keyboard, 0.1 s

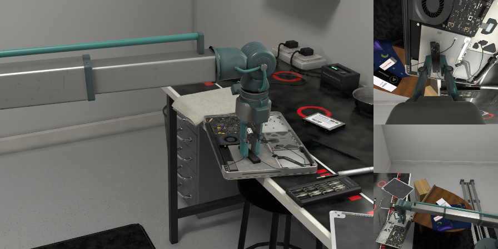R 153 614 1160, -2 100 3, 92 1 38, 18. Camera 1406, 0 43 90, 100 0 0

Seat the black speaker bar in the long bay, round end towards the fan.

> a8 r4 w3 e2 x8
